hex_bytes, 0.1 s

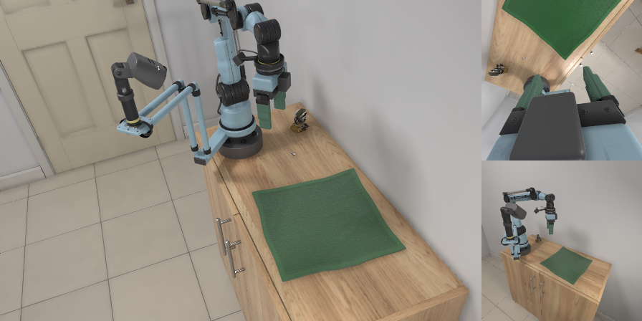R 18 612 916, 0 100 0, -44 0 -90, 80. Camera 910, -6 63 77, 99 10 0

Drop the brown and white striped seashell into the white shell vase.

7D77498DA7FC80180B92C
